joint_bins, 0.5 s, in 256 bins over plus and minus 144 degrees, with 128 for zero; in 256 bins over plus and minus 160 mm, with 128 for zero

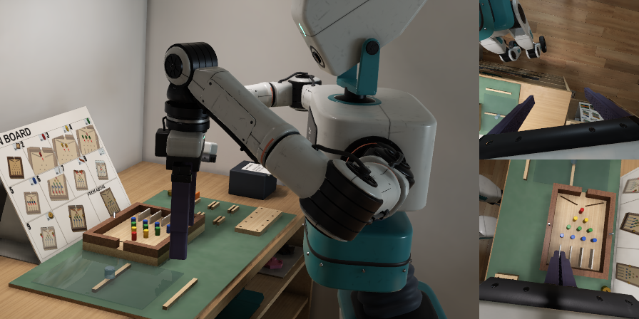R joints 81 80 -85 110 -83 76 -41, 416 -349 81, 8 24 -97, 94 -34 0, 3. L joints 121 72 -89 110 -69 115 -137, 359 361 289, 0 0 -100, 0 100 0, 128. Torso joints 331. Base. Camera 280 1494 733, 0 -96 -27, -100 -2 7

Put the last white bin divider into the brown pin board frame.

129 128 126 128 127 126 128 0 128 128 128 128 128 128 128 255 125 128 128 128
